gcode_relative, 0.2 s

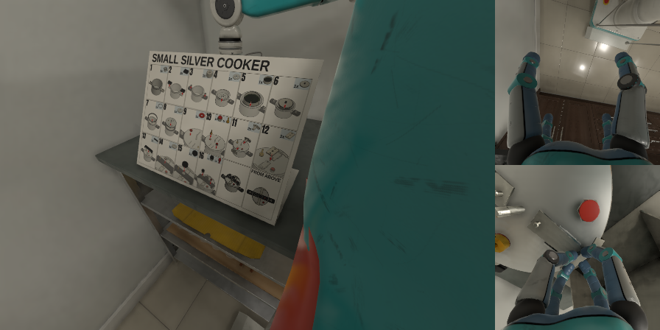R 409 -491 130, 0 -1 -100, -8 100 -1, 7, tips 0 -9 122, 16 0 123, 0 11 122, -16 0 122. L 301 298 152, 0 0 -100, -50 -87 0, 126, tips 0 73 123, 73 0 123, 0 -73 123, -73 0 123. Base. Head -60 38. Camera 119 -75 295, 39 -68 -62, -87 -50 0

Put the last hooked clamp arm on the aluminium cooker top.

T1 G91 G1 X-0.8 Y0.3 Z-0.8 A0.0 B0.0 C0.0 S10.0
T1 M100 (thumb) 1.0 -14.9 8.1
T1 M100 (index) 21.4 3.0 10.3
T1 M100 (middle) 3.0 19.5 10.5
T1 M100 (ring) -22.4 3.0 11.4
